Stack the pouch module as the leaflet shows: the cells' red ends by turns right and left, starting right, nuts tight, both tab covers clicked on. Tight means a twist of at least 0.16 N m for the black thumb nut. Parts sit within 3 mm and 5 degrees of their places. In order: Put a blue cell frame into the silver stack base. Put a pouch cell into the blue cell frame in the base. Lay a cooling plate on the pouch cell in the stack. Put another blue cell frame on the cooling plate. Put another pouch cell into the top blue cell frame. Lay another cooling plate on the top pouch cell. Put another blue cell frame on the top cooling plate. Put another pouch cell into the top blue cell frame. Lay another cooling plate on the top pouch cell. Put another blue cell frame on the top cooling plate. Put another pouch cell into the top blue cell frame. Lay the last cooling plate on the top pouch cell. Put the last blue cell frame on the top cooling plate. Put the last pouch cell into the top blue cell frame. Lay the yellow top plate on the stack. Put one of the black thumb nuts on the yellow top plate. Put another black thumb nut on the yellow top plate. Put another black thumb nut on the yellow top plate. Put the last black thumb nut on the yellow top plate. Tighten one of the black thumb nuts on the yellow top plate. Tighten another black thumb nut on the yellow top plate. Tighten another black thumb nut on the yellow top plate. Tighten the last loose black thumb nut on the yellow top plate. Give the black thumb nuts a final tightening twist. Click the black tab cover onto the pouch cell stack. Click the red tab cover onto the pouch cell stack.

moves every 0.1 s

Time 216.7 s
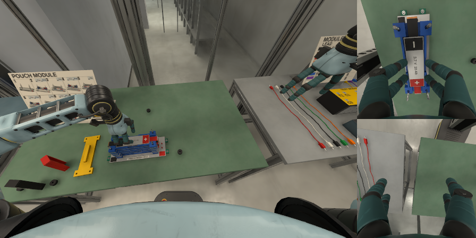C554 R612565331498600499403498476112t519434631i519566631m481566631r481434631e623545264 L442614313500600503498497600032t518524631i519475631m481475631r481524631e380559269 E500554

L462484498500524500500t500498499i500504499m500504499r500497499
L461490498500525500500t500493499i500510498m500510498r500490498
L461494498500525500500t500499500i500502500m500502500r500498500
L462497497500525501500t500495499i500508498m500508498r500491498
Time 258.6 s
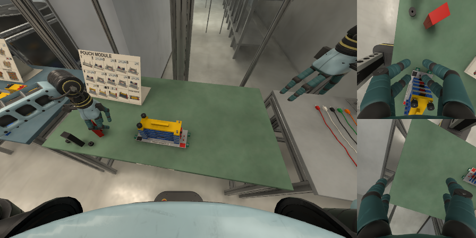C554 R612566331498600499403498476112t519434631i519566631m481566631r481434631e623545264 L412612327500600503491497600022t519519631i519481631m481481631r481519631e376556260 E500554

L454503496
L456502496
L457501496
L459501496
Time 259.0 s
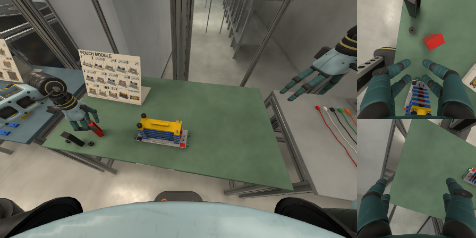C554 R612566331498600499403498476112t519434631i519566631m481566631r481434631e623545264 L398613326500600502491498600022t519519631i519481631m481481631r481519631e374553254 E500554

L459502496
L459503497
L457503497
L456503496
